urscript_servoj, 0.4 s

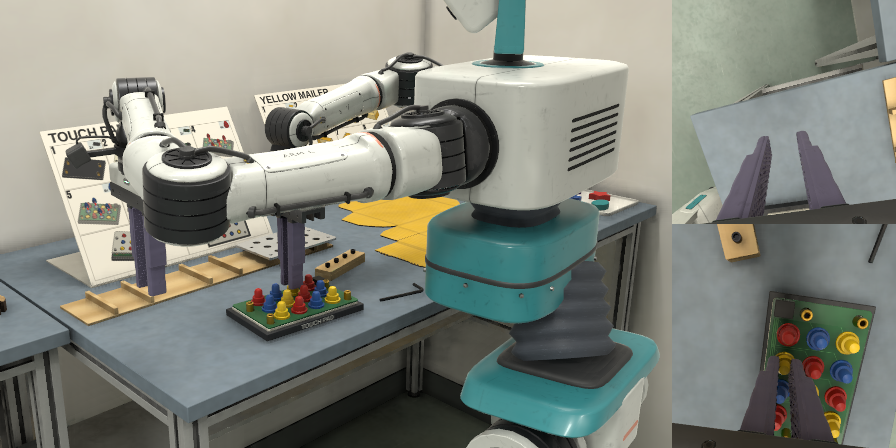R joints 95 -10 -100 79 -83 80 12, 379 128 868, 0 0 -100, -97 23 0, 12. L joints 82 76 -72 108 91 -100 -71, 406 396 939, 0 0 -100, 97 -23 0, 29. Torso joints 325. Base. Camera -446 1027 1354, 60 -74 -30, -78 -63 0
servoj([1.6608, -0.1742, -1.7411, 1.3862, -1.4473, 1.4031, 0.2040]) # right
rq_move(231) # right
servoj([1.4371, 1.3186, -1.2594, 1.8863, 1.5924, -1.7538, -1.2391]) # left
rq_move(197) # left
set_torso([0.325])
set_base([0.000, 0.000, 0.0000])

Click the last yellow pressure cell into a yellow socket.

servoj([1.6474, -0.1774, -1.7522, 1.3797, -1.4545, 1.3941, 0.2007]) # right
rq_move(254) # right
servoj([1.4368, 1.3168, -1.2598, 1.8829, 1.5920, -1.7542, -1.2407]) # left
set_base([0.000, 0.000, 0.0002])
